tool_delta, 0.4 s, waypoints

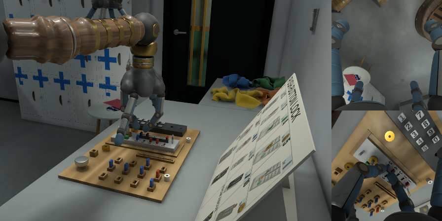R -64 336 780, -3 100 2, 95 4 -32, 9, tips 0 -14 179, 142 0 161, 0 14 179, -145 0 158. L -260 118 1331, 0 100 0, -7 0 -100, 195, tips 0 110 179, 110 0 179, 0 -110 179, -110 0 179. Camera 402, 1 34 94, 100 -3 0

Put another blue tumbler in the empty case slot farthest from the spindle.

R378567492498500500501t500500500i504500496m500500500r498500498 L500501500500500500500
